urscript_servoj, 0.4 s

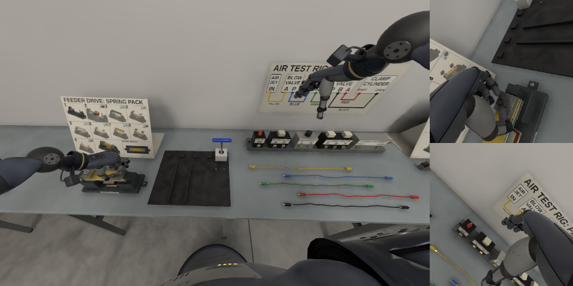R joints 3 112 11 117 96 -60 34, 467 -380 357, 0 0 -100, 100 0 0, 96, tips 15 -12 123, 21 106 124, 4 106 125, -13 107 122, -28 104 102. L joints 90 74 -112 102 107 -36 -35, 493 322 91, 0 0 -100, -63 78 1, 13, tips 17 -27 106, 18 -66 107, 6 -43 74, -10 -41 66, -21 -39 60. Torso joints 765. Base. Camera 127 -14 618, 65 -12 -75, -18 -98 0
servoj([0.0440, 1.9462, 0.1930, 2.0450, 1.6680, -1.0470, 0.5966]) # right
rq_move(0) # right
set_thumb([0.015, -0.012, 0.123]) # right
set_index([0.021, 0.106, 0.124]) # right
set_middle([0.004, 0.106, 0.125]) # right
set_ring([-0.013, 0.107, 0.122]) # right
set_little([-0.028, 0.104, 0.102]) # right
servoj([1.5760, 1.2874, -1.9621, 1.7888, 1.8654, -0.6228, -0.6172]) # left
rq_move(221) # left
set_thumb([0.017, -0.027, 0.106]) # left
set_index([0.018, -0.066, 0.107]) # left
set_middle([0.006, -0.043, 0.074]) # left
set_ring([-0.010, -0.041, 0.066]) # left
set_little([-0.021, -0.039, 0.060]) # left
set_torso([0.765])
set_base([0.000, 0.000, 0.0000])

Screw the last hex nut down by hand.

servoj([0.0421, 1.9432, 0.1919, 2.0466, 1.6626, -1.0454, 0.5987]) # right
servoj([1.5491, 1.3305, -1.9561, 1.9773, 1.1030, -0.5979, 0.4649]) # left
rq_move(220) # left
set_index([0.017, -0.065, 0.107]) # left
set_little([-0.021, -0.039, 0.059]) # left
set_torso([0.767])
